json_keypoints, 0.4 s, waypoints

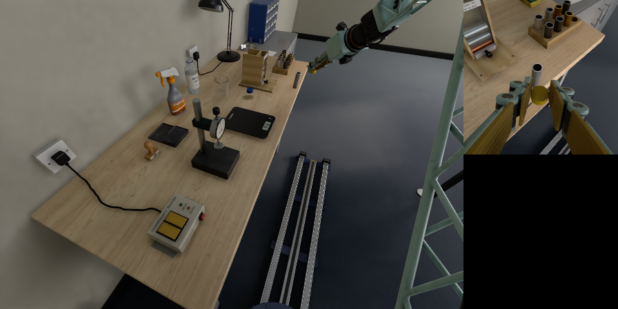R 1097 249 167, 53 45 -72, 64 -77 0, 29. Base. Camera 52 241 607, 61 26 -75, 40 -92 0
{"arm": {"points": [1032.9, 195.9, 253.0, 1081.2, 268.3, 166.8, 1112.8, 230.5, 166.9]}, "base": [0.0, 0.0, 0.000]}

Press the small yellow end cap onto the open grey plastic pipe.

{"arm": {"points": [1037.3, 203.2, 244.3, 1097.7, 266.6, 161.6, 1110.5, 251.3, 161.6]}, "base": [0.0, 0.1, 0.000]}
